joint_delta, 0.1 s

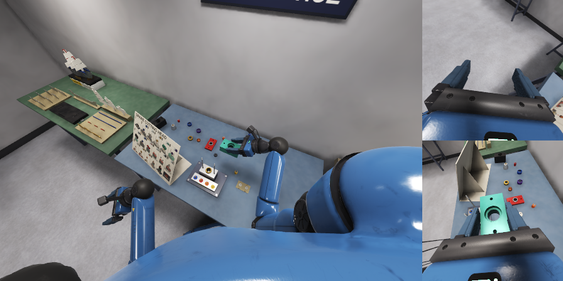R joints 27 -3 128 55 -98 126, 471 -215 1056, 56 62 -55, 75 -67 0, 56. L joints -8 -16 130 -59 -109 -106, 321 365 1001, 0 82 -57, 100 0 0, 94. Torso joints 729. Base. Camera 102 -18 1646, 58 -14 -80, -24 -97 0

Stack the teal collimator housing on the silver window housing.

R476484517489516512490 L502498501501502500500 B500500500
